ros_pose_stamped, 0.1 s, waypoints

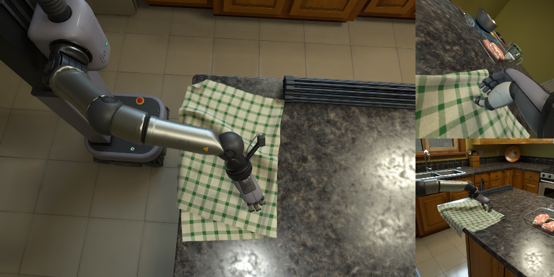R 640 -463 958, 17 -5 -98, 45 -88 13, 19, tips 12 24 105, 18 55 105, 3 55 105, -10 55 102. Camera 519 -581 1767, -2 32 -95, 100 7 0
pose: {position: {x: 0.6401, y: -0.4629, z: 0.9579}, orientation: {x: 0.967, y: 0.238, z: 0.079, w: 0.046}}
gripper: {position: 0.0187}
thumb: {thumb_x: 0.0124, thumb_y: 0.0238, thumb_z: 0.1046}
index: {index_x: 0.0177, index_y: 0.0552, index_z: 0.1052}
middle: {middle_x: 0.0033, middle_y: 0.0549, middle_z: 0.1055}
ring: {ring_x: -0.0104, ring_y: 0.0547, ring_z: 0.1023}

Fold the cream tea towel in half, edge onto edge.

pose: {position: {x: 0.6489, y: -0.4743, z: 0.9399}, orientation: {x: 0.965, y: 0.245, z: 0.083, w: 0.049}}
gripper: {position: 0.0189}
thumb: {thumb_x: 0.0122, thumb_y: 0.0229, thumb_z: 0.1044}
index: {index_x: 0.0177, index_y: 0.0551, index_z: 0.1052}
middle: {middle_x: 0.0028, middle_y: 0.0553, middle_z: 0.1055}
ring: {ring_x: -0.0104, ring_y: 0.0548, ring_z: 0.1023}
